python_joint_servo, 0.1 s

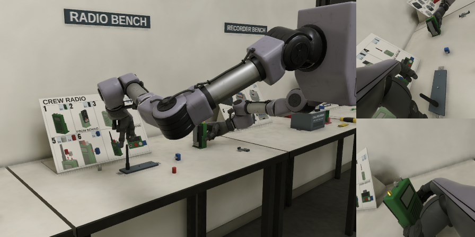R joints 48 -15 34 54 -47 -6, 678 104 845, -14 85 -50, 99 17 1, 54, tips 15 13 124, 24 82 126, 5 82 125, -12 43 55, -28 40 51. L joints 15 57 91 78 -73 -35, 507 523 922, 2 0 -100, -82 57 -2, 91, tips 15 7 124, 25 -97 125, 5 -100 125, -11 -40 66, -27 -38 59. Torso joints 421. Base. Camera -640 875 1229, 88 -43 -19, -44 -90 -1
right.servo_j([0.845, -0.270, 0.600, 0.935, -0.824, -0.102])
right.gripper.move(0.054)
right.move_thumb(0.015, 0.013, 0.124)
right.move_index(0.024, 0.082, 0.126)
right.move_middle(0.005, 0.082, 0.125)
right.move_ring(-0.012, 0.043, 0.055)
right.move_little(-0.028, 0.040, 0.051)
left.servo_j([0.258, 1.000, 1.581, 1.364, -1.275, -0.612])
left.gripper.move(0.091)
left.move_thumb(0.015, 0.007, 0.124)
left.move_index(0.025, -0.097, 0.125)
left.move_middle(0.005, -0.100, 0.125)
left.move_ring(-0.011, -0.040, 0.066)
left.move_little(-0.027, -0.038, 0.059)
torso.move(0.421)
base.move(0.000, 0.000, 0.000)

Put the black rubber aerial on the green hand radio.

right.servo_j([0.842, -0.271, 0.603, 0.934, -0.824, -0.103])
right.gripper.move(0.039)
right.move_thumb(0.017, 0.047, 0.116)
right.move_index(0.025, 0.066, 0.124)
right.move_middle(0.004, 0.064, 0.121)
left.servo_j([0.220, 0.971, 1.574, 1.338, -1.236, -0.635])
left.gripper.move(0.072)
left.move_thumb(0.015, -0.003, 0.124)
left.move_index(0.024, -0.087, 0.125)
left.move_middle(0.005, -0.089, 0.125)
